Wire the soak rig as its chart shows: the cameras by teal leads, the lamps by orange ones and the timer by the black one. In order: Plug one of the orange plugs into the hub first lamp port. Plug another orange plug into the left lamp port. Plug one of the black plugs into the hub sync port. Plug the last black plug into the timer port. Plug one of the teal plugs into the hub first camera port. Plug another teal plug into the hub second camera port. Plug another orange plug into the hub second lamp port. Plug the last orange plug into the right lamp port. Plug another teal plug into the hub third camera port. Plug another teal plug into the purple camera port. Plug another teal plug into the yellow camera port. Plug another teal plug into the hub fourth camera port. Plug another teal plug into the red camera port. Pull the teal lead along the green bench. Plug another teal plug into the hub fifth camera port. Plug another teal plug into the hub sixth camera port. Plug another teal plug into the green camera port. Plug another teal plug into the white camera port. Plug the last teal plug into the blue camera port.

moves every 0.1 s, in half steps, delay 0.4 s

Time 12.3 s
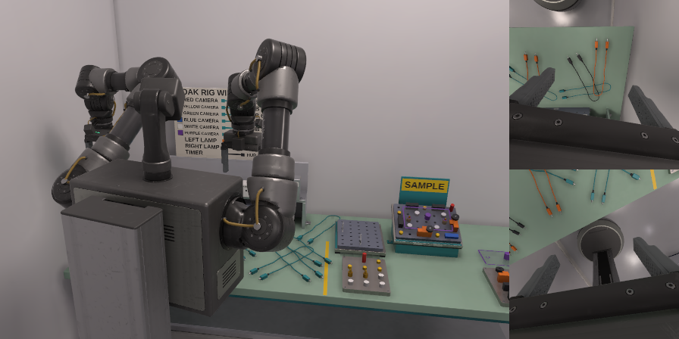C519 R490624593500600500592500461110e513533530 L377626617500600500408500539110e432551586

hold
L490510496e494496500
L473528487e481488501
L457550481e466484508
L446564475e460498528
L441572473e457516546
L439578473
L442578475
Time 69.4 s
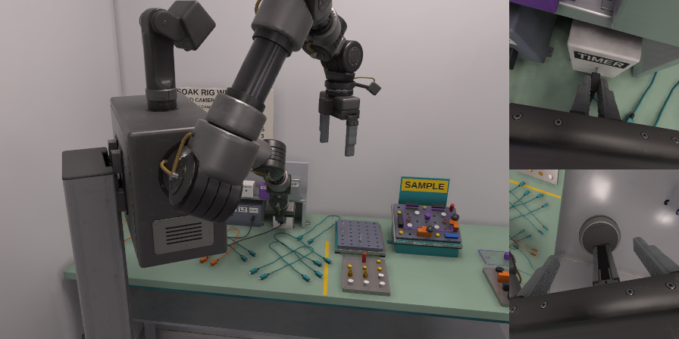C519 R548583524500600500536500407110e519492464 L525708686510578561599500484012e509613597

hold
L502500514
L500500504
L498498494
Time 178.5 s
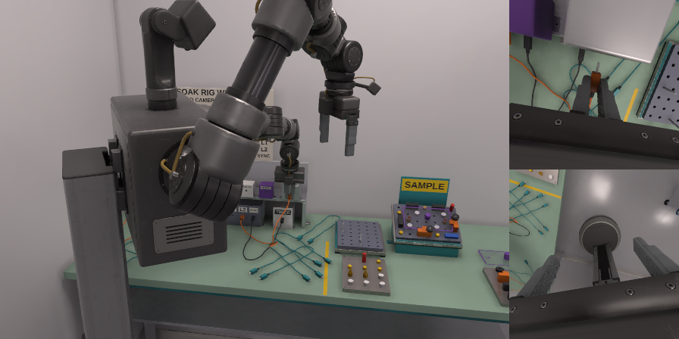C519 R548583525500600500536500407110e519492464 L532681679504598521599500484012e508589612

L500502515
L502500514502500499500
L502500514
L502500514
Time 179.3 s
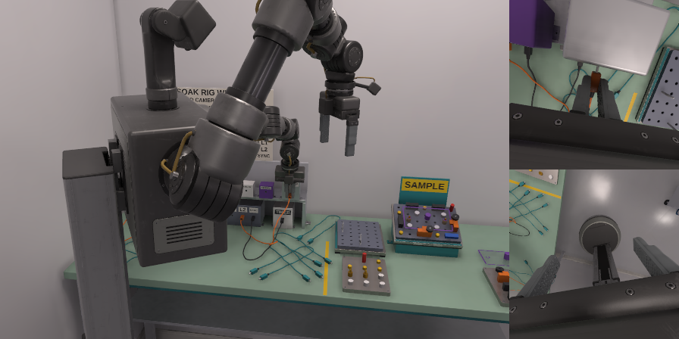C519 R548583525500600500536500407110e519492464 L533681683503597522599500484012e505590616

L504500524
hold
hold
hold
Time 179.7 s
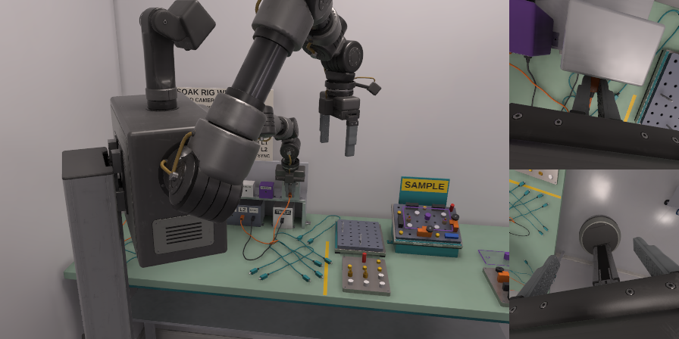C519 R548583524500600500536500407110e519492464 L533681684503598521599500484012e500591622

L501500508
L499500498502500499500
L499498492
hold
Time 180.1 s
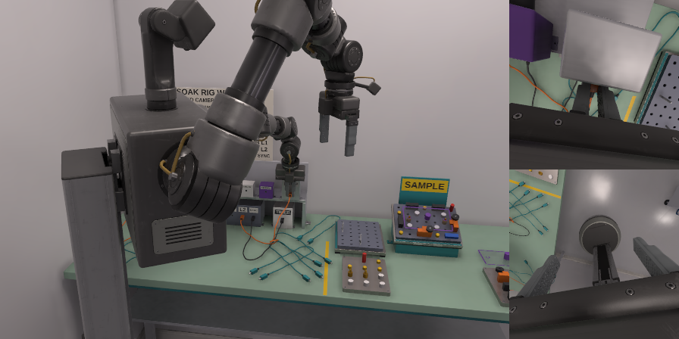C519 R548583524500600500536500407110e519492464 L533681686503598521599500484012e498591623

hold
hold
L497498493500500500513
L499498492
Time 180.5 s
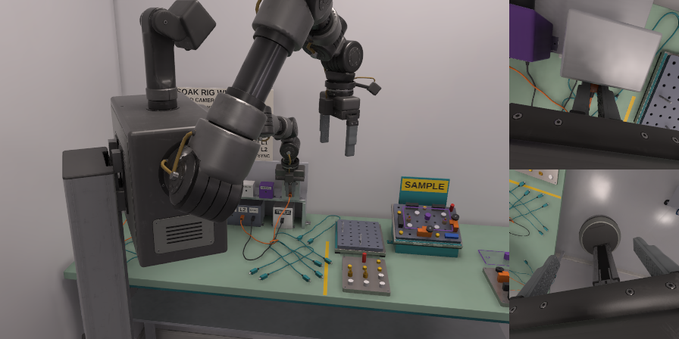C519 R548583525500600500536500407110e519492464 L533681686504598522599500484012e502590619

hold
hold
L499498498
L498482490498500501500
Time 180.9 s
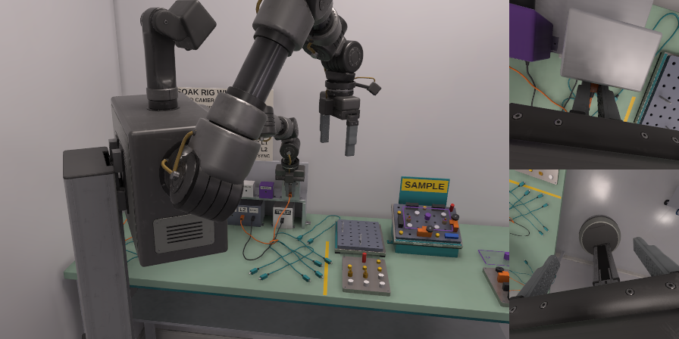C519 R548583525500600500536500407110e519492464 L533681685504597522599500484019e503590619

L496464476498500501505
L499456461498496501500
L504464446494492500500
L513486427486486502500
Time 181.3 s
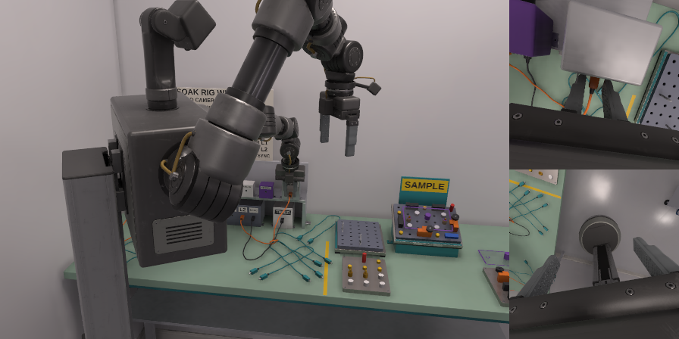C519 R548583525500600500536500407110e519492464 L533680684504598522599500484025e504589618

L519508410477478503500
L525526399473474503500
L527534393470472502500
L528540386471474499500
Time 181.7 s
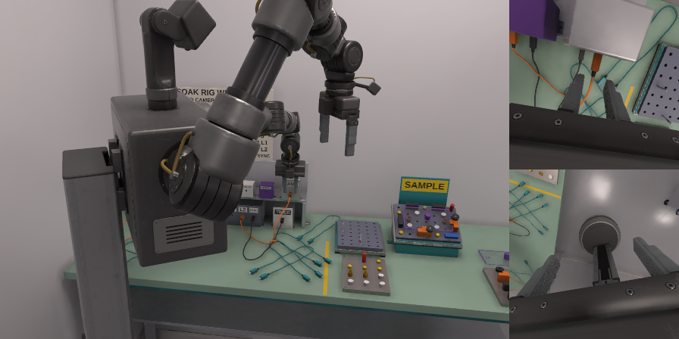C519 R548583525500600500536500407110e519492464 L533673676503598519599499487030e512583609

L528542386473474498500
L527544389474476496500
L526546392474476496500
L526550396474476494500
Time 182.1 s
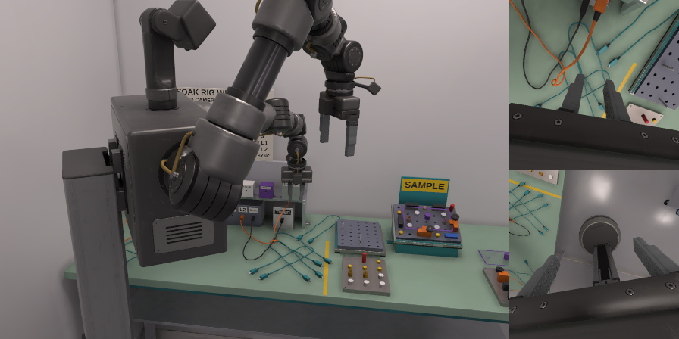C519 R548583525500600500536500407110e519492464 L538678656500600501600500505030e514583604

L528554395474474494500
L527558398475474491500e504542474
L526556402476476490500e504548472
L521552415479478491500e500552474
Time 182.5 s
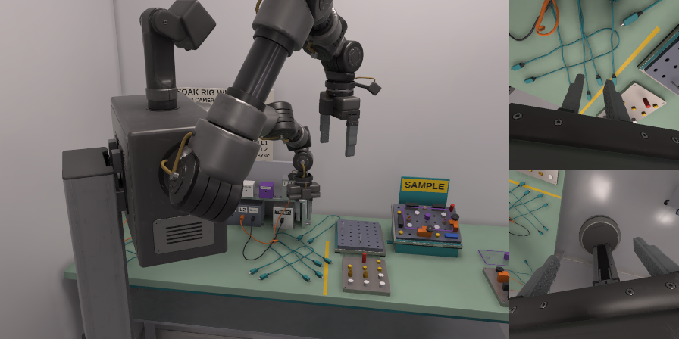C519 R548583525500600500536500407110e519492464 L543687633504599483597500522030e516586599

L517540432484482492500e500546474
L510524461490490496500
L505510485
hold
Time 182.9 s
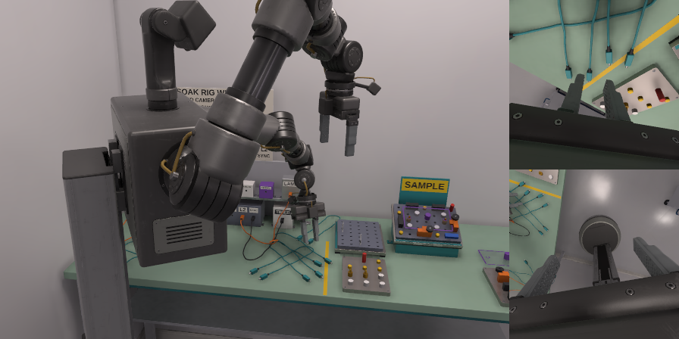C519 R548583525500600500536500407110e519492464 L549699613513594468592500539030e517595594

L498500501
hold
L504508494502500499493
L511530480e497532488
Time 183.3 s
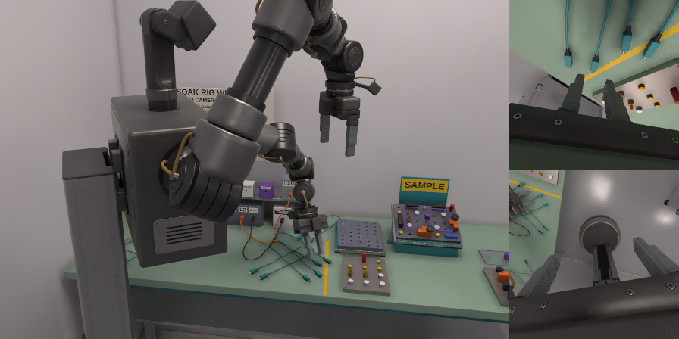C519 R548583525500600500536500407110e519492464 L550703606518591464589501545030e517599592

L514544472e492548486
L513546475500502500500e485552491
L510538483e486542497
L506534489
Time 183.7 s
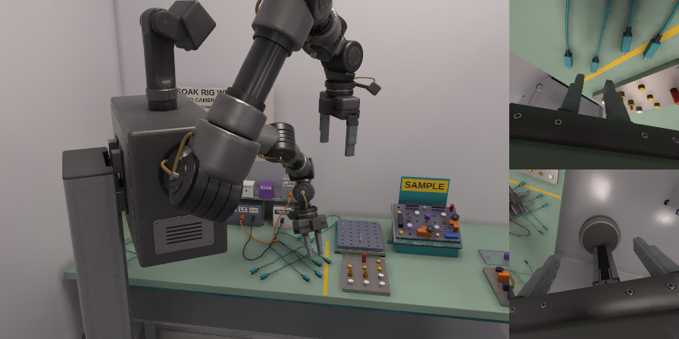C519 R548583525500600500536500407110e519492464 L551704606518592464589500545030e516601591

L504528494
L502526495
L501520497
hold
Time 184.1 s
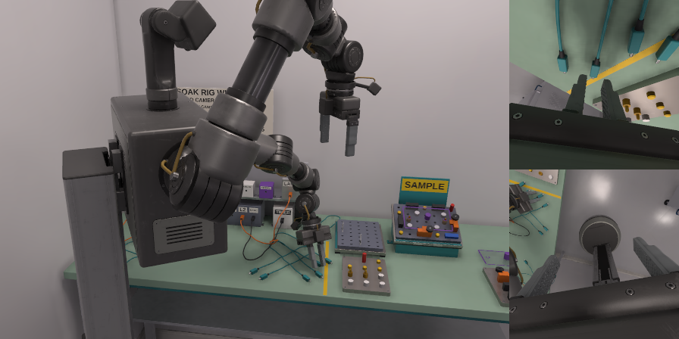C519 R548583525500600500536500407110e519492464 L553713601517592464590500544023e513610590

hold
hold
L500500500500500500477
hold
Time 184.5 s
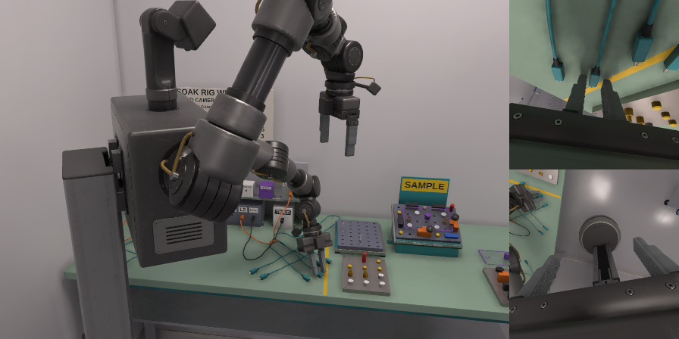C519 R548583525500600500536500407110e519492464 L553718600517592464590500544023e511614592

L500500500
hold
hold
hold
hold
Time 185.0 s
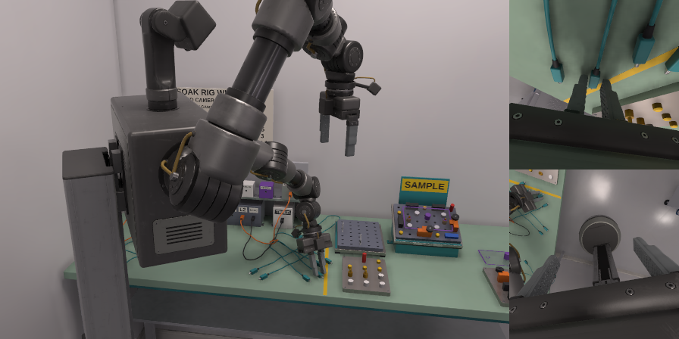C519 R548583525500600500536500407110e519492464 L553718600518592464590500544012e511614592

hold
L500470500
L497442499500502500500
L490424496500510500500
L477424492502522499500e533450456
L466436491501532497500e524460464
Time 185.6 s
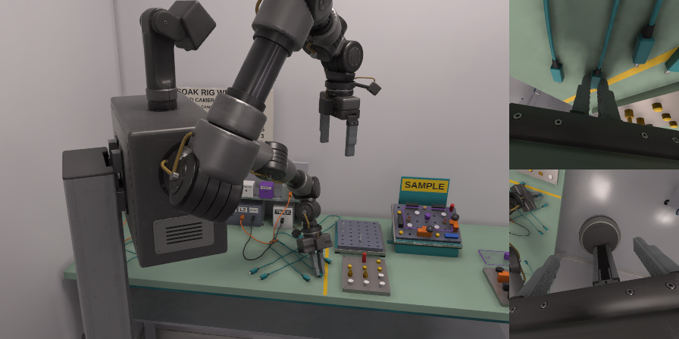C519 R548583525500600500536500407110e519492464 L553716601518592464590500544012e512612591

L459452491503538497500e519464479
L454464493501542497500e512462488
L455466491501542497500e513460490
L455468491501542497500e511458491
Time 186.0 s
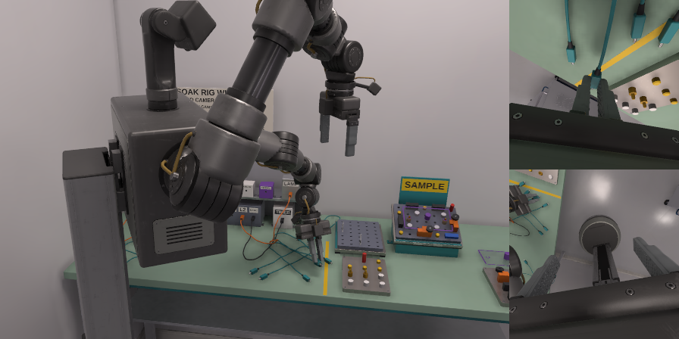C519 R548583525500600500536500407110e519492464 L550702599514592463595498532012e519601583

L454468489503542497500e512456488
L454468489503544497500e511454491
L455468491501542497500e509456490
L452470494501542497500e508456492
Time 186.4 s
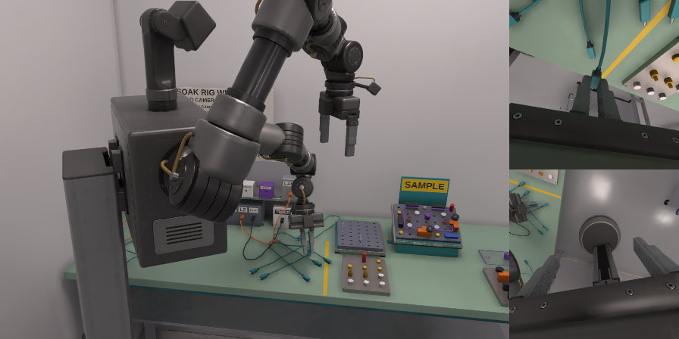C519 R548583525500600500536500407110e519492464 L541695598506592461600495505012e522594580

L448472496501542497500e506456489
L447472498501542497500e506464489
L445474499501542497500e504464488
L442476501500542496500e504478483
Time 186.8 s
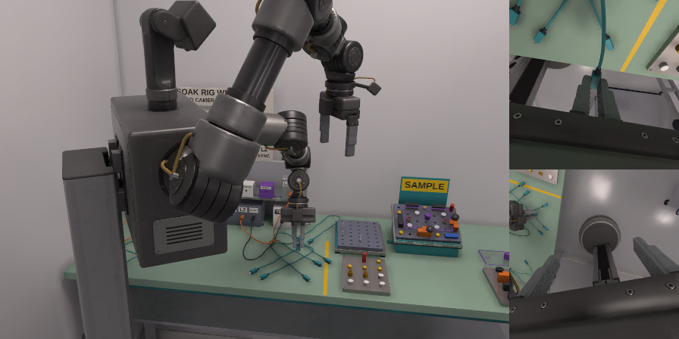C519 R548583525500600500536500407110e519492464 L532689596498593462597493476012e524585578

L439478504502542495500e504482479
L436482507502542495500e504480490
Re500498500 L435480510500542496500e501482493
L431484511500542496500e503494492
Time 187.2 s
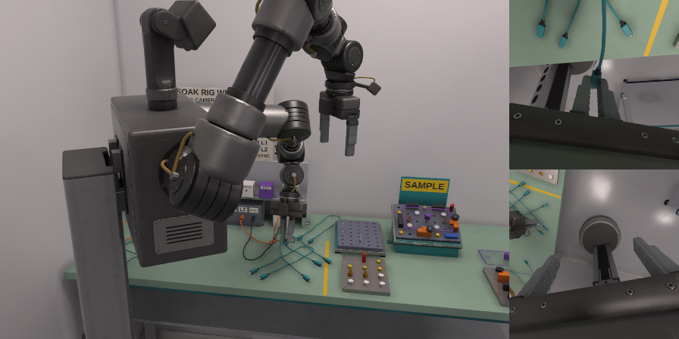C519 R548583525500600500536500407110e519492464 L521683596490593465585490449012e525578576

L428486515500540496500
L424488516500540494500
L423490517500542494500
L418492521500542494500
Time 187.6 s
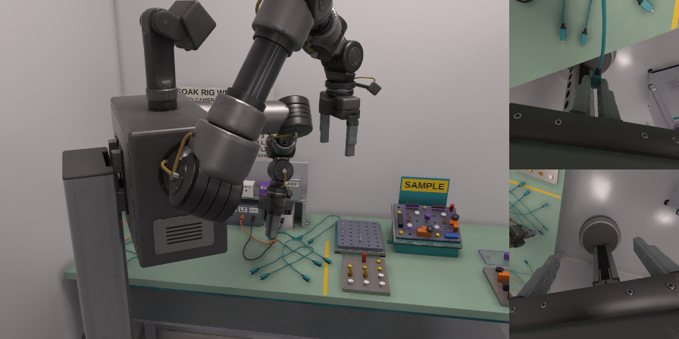C519 R548583525500600500536500407110e519492464 L508680598484594469567488427012e526575573

L417494524500542494500
L418498528500542494500
L423500532500542494500
L426502535500542496500
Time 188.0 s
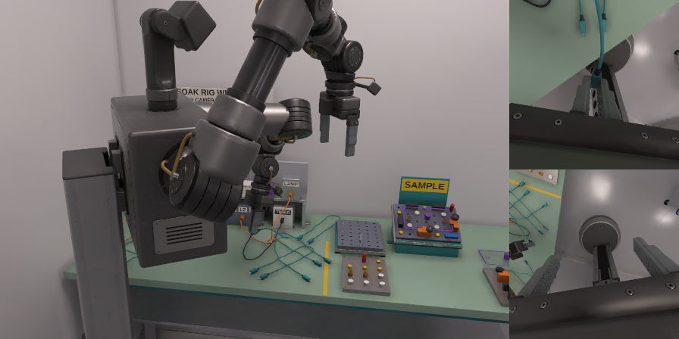C519 R548583525500600500536500407110e519492464 L492678602480595475543485411012e525578574

L431504537500540496500
L435506540500542496500
L440508543499542498500
L446512547501542497500
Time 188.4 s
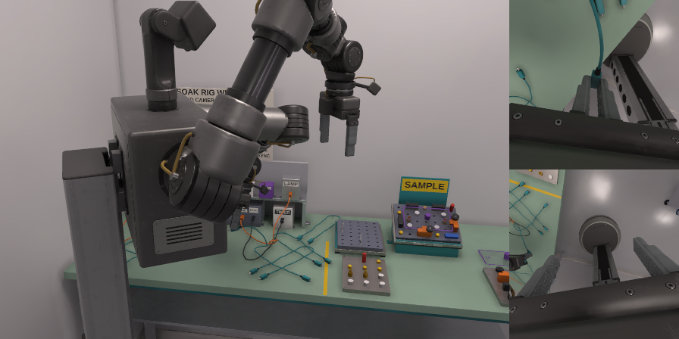C519 R548583525500600500536500407110e519492464 L477678608478596480515483403012e524583579

L451514549501540497500e482524540
L453516552501542497500
L458516555501542497500
L463518557504540498500
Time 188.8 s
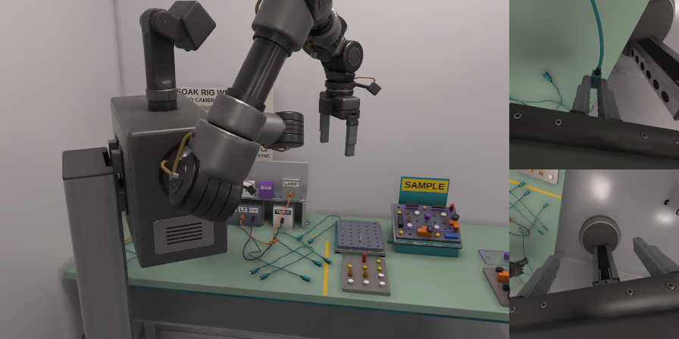C519 R548583525500600500536500407110e519492464 L465679617476596487486483402012e521589587

L467520561504542498500
L470522563504542498500
L474524563505540496500
L478524566505540496500
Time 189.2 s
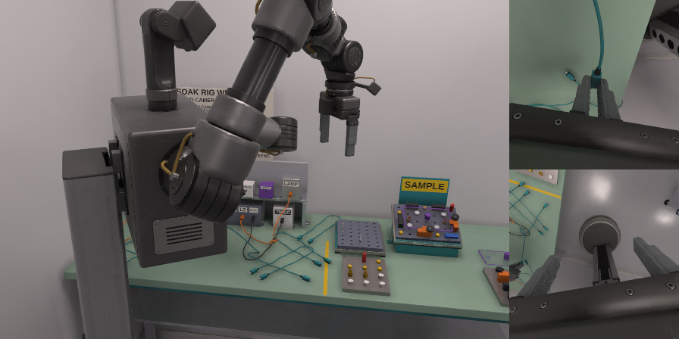C519 R548583525500600500536500407110e519492464 L456683628475597495459484410012e517595595

L478526568505540496500
L480526567505542496500
L480526567505542496500
L481526569505542496500
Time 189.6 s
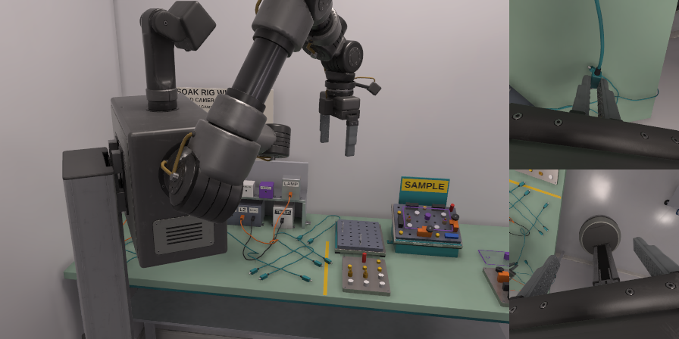C519 R548583525500600500536500407110e519492464 L451688641476597504435487425012e512602601

L481528569505540496500
L481528569504540494500
L481526569504542494500
L481526569502542495500
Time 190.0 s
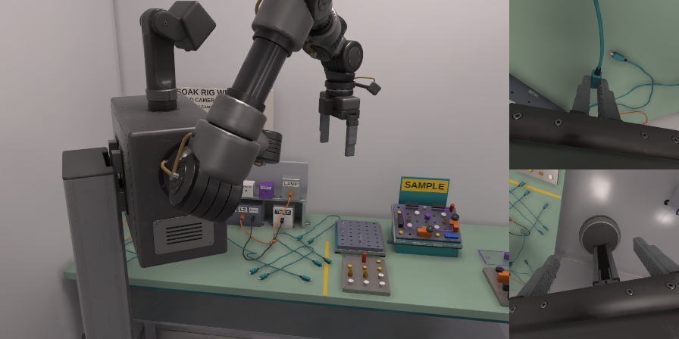C519 R548583525500600500536500407110e519492464 L447693654481597513416491447012e505608608

L480528567502542495500
L482526566502540495500
L482526566502540495500
L484526565502538495500
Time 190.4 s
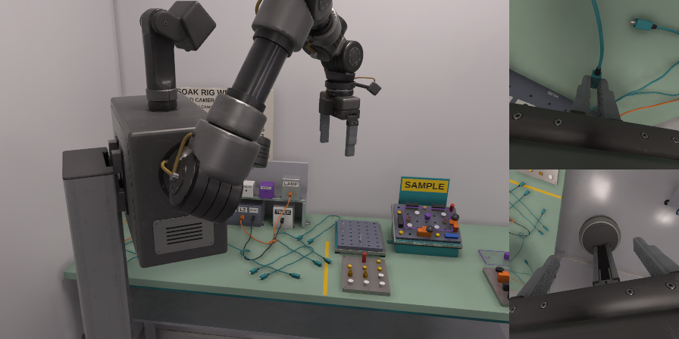C519 R548583525500600500536500407110e519492464 L443699669489598519404495473012e495614616

L485524563502534495500
L493520555500524496500
L500516546501516497500
L504514542502512499500
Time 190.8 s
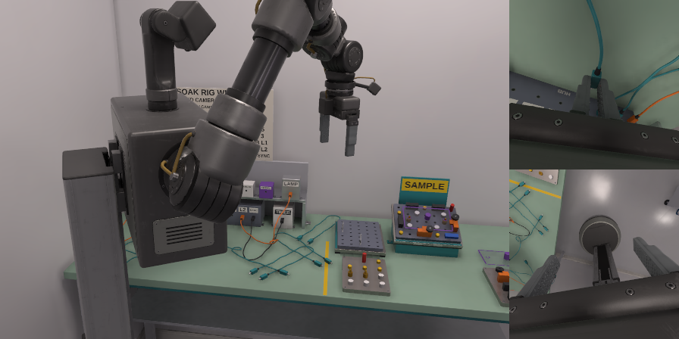C519 R548583525500600500536500407110e519492464 L440704682498598521400498500012e482619625

L507512536502508499500
L504506524500504500500
hold
hold
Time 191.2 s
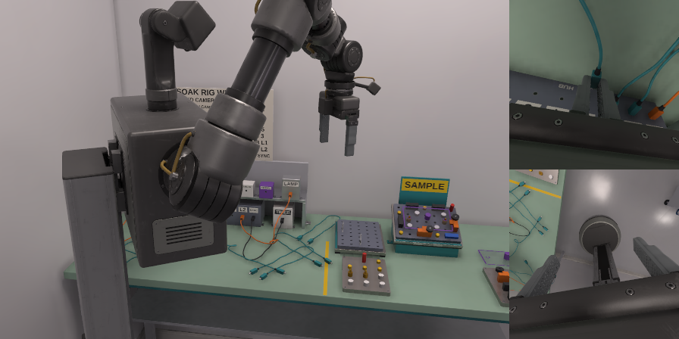C519 R548583525500600500536500407110e519492464 L439708692503598522401500514012e472620630

hold
hold
L502498506512500497500
L503496512523500497500
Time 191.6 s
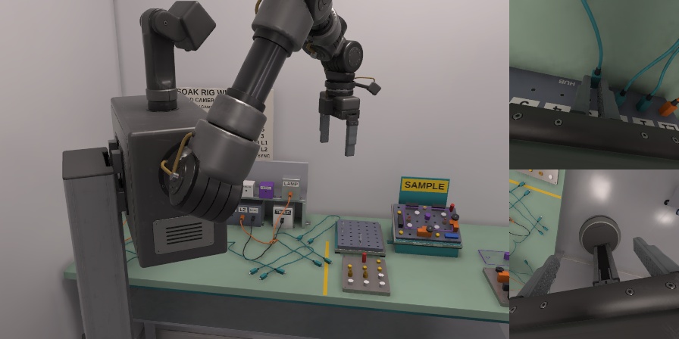C519 R548583525500600500536500407110e519492464 L440709695503598521401500516012e469620632

L502494516529500497500
L502492516526500496500
L502494514518500497500
L502496514e503494501
L504500514
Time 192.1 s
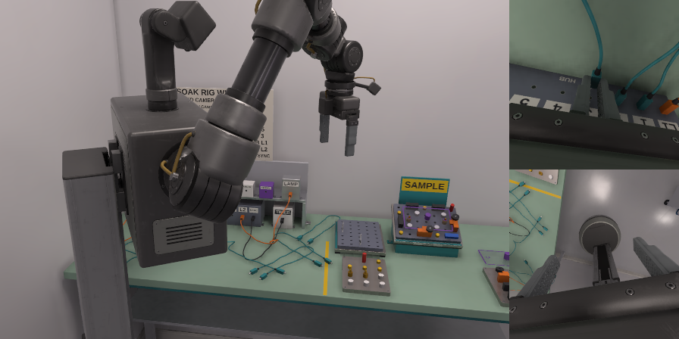C519 R548583525500600500536500407110e519492464 L440709697505595531401500516012e474621628

L502500514
L502500514
L502498516
L504498520
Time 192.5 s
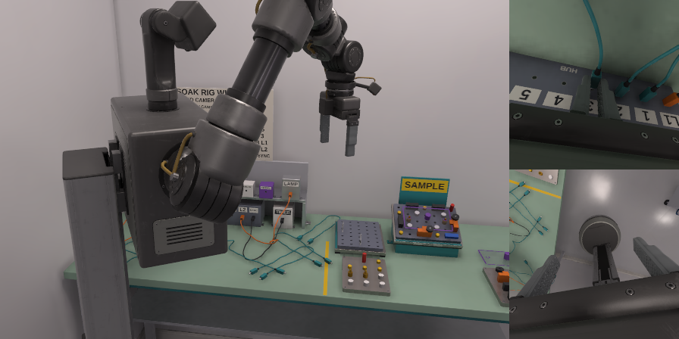C519 R548583525500600500536500407110e519492464 L441708700507591540401500516012e475621627

L503498523
hold
hold
hold
